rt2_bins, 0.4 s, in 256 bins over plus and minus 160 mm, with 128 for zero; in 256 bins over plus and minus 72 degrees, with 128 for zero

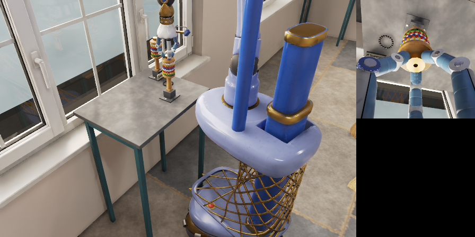R 389 125 1024, 0 0 -100, 2 100 0, 22, tips 0 -18 146, 16 9 146, -17 11 146. Base. Camera -609 892 1609, 62 -51 -60, -64 -76 -2

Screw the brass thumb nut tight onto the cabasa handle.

0 128 128 128 128 128 114 242 128 128 128 128 128 128 127 127 128 128 128 128
